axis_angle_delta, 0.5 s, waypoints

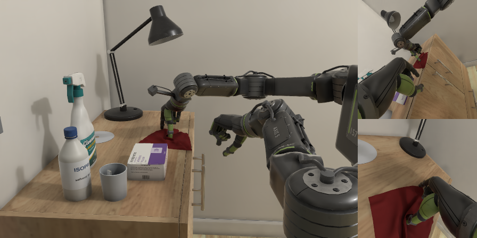R 602 -352 12, 12 4 -99, 36 -93 1, 68, tips 15 -10 123, 15 103 124, 6 44 74, -10 40 66, -22 39 60. L 416 -91 71, 34 -29 -89, -42 80 -42, 12, tips 15 -28 124, 15 -66 125, 6 -43 74, -10 -41 66, -21 -39 60. Camera 484 678 405, 6 -95 -32, -100 -7 0

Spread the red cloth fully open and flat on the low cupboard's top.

right position: 3.1 1.0 0.0; rotation: -0.14 0.20 0.97 10.8; gripper: 6.3; thumb: 0.1 0.5 0.1; index: 0.0 -0.1 0.0; middle: 0.0 0.0 0.0; ring: 0.0 0.0 -0.1; little: 0.0 0.0 0.0
left position: 0.1 0.0 0.0; rotation: 0.19 0.98 -0.01 0.1; gripper: 1.2; thumb: 0.0 0.0 0.0; index: 0.0 0.0 0.0; middle: 0.0 0.0 0.0; ring: 0.0 0.0 -0.1; little: 0.1 0.0 0.0
